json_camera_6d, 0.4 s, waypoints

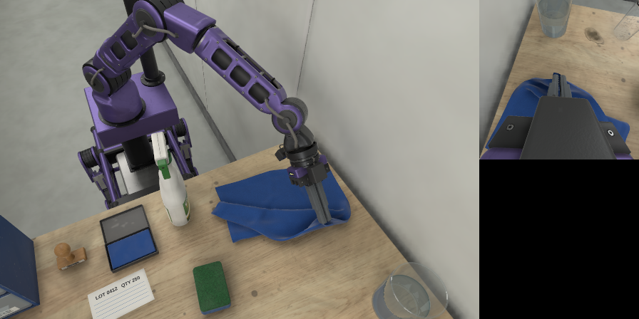R 190 129 740, 35 90 25, -85 42 -31, 3. Camera 751, 0 -60 -80
{"arm": {"position": [0.190, 0.129, 0.740], "rotation": [0.383, 0.101, -0.918, -0.854, 0.417, -0.311], "gripper": 0.003}}

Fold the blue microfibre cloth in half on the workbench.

{"arm": {"position": [0.187, 0.088, 0.764], "rotation": [0.549, -0.006, -0.836, -0.668, 0.598, -0.443], "gripper": 0.005}}
